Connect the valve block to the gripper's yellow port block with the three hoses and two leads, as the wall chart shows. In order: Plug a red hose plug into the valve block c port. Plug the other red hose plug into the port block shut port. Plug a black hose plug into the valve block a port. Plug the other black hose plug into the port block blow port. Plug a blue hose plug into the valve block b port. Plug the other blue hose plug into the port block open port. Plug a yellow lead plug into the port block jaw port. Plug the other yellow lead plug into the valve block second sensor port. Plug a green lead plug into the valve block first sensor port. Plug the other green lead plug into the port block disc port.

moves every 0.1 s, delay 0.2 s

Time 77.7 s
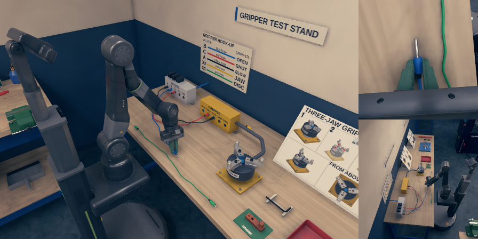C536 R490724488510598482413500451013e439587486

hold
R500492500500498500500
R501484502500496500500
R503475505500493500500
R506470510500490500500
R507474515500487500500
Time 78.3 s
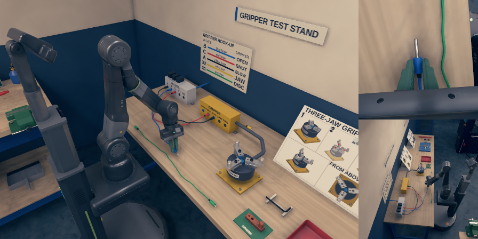C536 R490719489511598482415500448013e432586481

R509481520500485500500
R510485523500485500500
R510487524500484500500
R510490525500484500500
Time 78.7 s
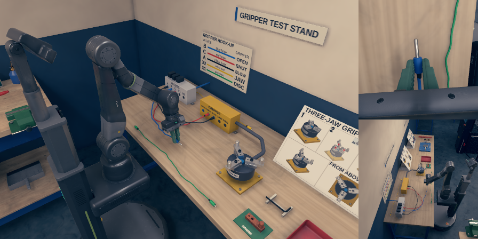C536 R494708496514598485428500431013e427585478

R509492526500484500500
R509493526501484500500
R509493526501484500500
R510494527500484500500
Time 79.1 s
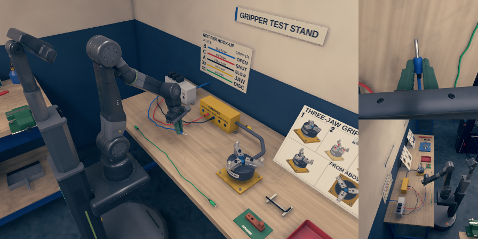C536 R498704507517598489447500415013e428585480

R510495528500484500500
R510496527501484500500
R510496526501484500500
R510496524500484500500
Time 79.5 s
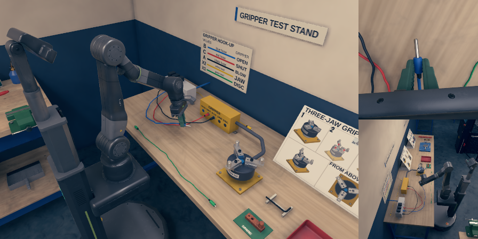C536 R502701520520598493470500405013e432586485

R510498524500484500500
R510499524501484500500
R509500523501484500500
R508502523500484500500
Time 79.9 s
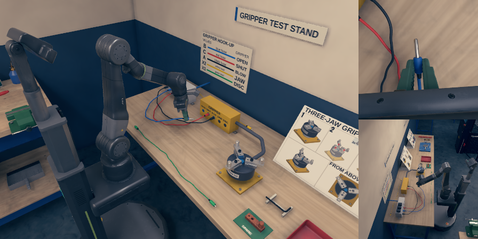C536 R507700531520598499494500400013e436587490

R507504524500484500500
R506505524500484499500
R505506522501485499500
R506508521501485500500
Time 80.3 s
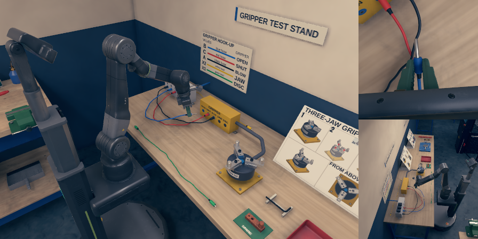C536 R511702543520598504522500403013e440590496

R508509521500484500500
R510511520500484500500
R511512519501485500500
R512514515500487500500
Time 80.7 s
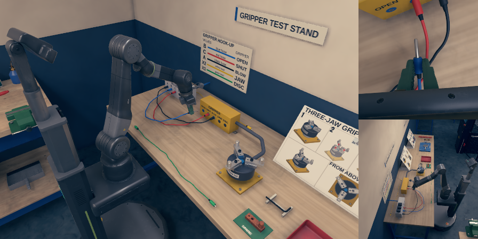C536 R514706552519598509542500409013e446593503

R512515511500490500500
R510513508500494500500
R506509505501496500500
R501504502
